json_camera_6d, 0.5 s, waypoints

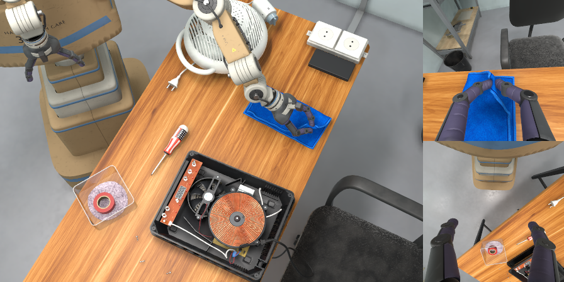R -434 -197 1447, 4 40 92, 95 -29 9, 126, tips 0 -74 146, 0 74 147. L 298 -42 1575, 75 46 48, -40 89 -23, 1, tips 0 10 145, 0 -8 144. Camera 1488, -4 -40 -92
{"right": {"position": [-0.434, -0.197, 1.447], "rotation": [-0.303, -0.869, 0.391, 0.952, -0.293, 0.086], "gripper": 0.126, "thumb": [0.000, -0.074, 0.146], "index": [0.000, 0.074, 0.147]}, "left": {"position": [0.298, -0.042, 1.575], "rotation": [0.535, 0.016, -0.845, -0.397, 0.887, -0.235], "gripper": 0.001, "thumb": [0.000, 0.010, 0.145], "index": [0.000, -0.008, 0.144]}}

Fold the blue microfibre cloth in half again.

{"right": {"position": [-0.434, -0.198, 1.447], "rotation": [-0.302, -0.869, 0.391, 0.952, -0.292, 0.087], "gripper": 0.126, "thumb": [0.000, -0.074, 0.146], "index": [0.000, 0.074, 0.147]}, "left": {"position": [0.298, -0.042, 1.576], "rotation": [0.534, 0.015, -0.845, -0.396, 0.887, -0.235], "gripper": 0.000, "thumb": [0.000, 0.002, 0.142], "index": [0.000, 0.002, 0.140]}}
